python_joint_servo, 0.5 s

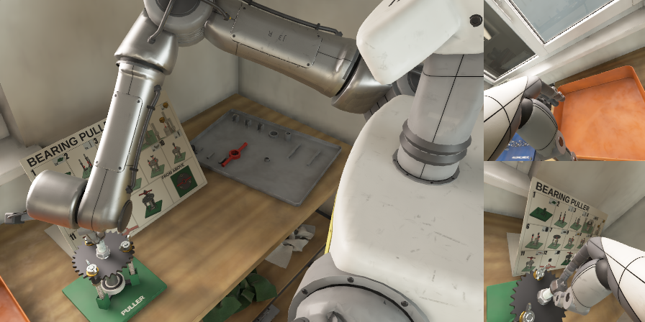R joints 114 15 -115 102 96 -81 162, 591 13 210, 0 -4 -100, 47 -88 4, 11, tips 16 32 134, 17 70 136, 7 48 68, -11 47 60. L joints 34 62 -12 127 53 -99 51, 596 376 341, 0 0 -100, -99 -11 0, 104, tips 9 10 133, 25 -112 135, 6 -113 135, -11 -113 131. Torso joints 785. Base. Camera 88 408 854, 33 -70 -63, -91 -42 0
right.servo_j([1.998, 0.267, -2.014, 1.779, 1.667, -1.417, 2.829])
right.gripper.move(0.011)
right.move_thumb(0.016, 0.032, 0.134)
right.move_index(0.017, 0.070, 0.136)
right.move_middle(0.007, 0.048, 0.068)
right.move_ring(-0.011, 0.047, 0.060)
left.servo_j([0.597, 1.088, -0.213, 2.216, 0.924, -1.736, 0.897])
left.gripper.move(0.104)
left.move_thumb(0.009, 0.010, 0.133)
left.move_index(0.025, -0.112, 0.135)
left.move_middle(0.006, -0.113, 0.135)
left.move_ring(-0.011, -0.113, 0.131)
torso.move(0.785)
base.move(0.000, 0.000, 0.000)

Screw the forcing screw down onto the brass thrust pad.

right.servo_j([2.020, 0.434, -2.155, 2.064, 1.060, -1.120, 2.519])
right.gripper.move(0.018)
right.move_thumb(0.014, 0.027, 0.134)
right.move_index(0.017, 0.074, 0.135)
right.move_middle(0.007, 0.049, 0.068)
left.servo_j([0.600, 1.088, -0.214, 2.216, 0.925, -1.738, 0.897])
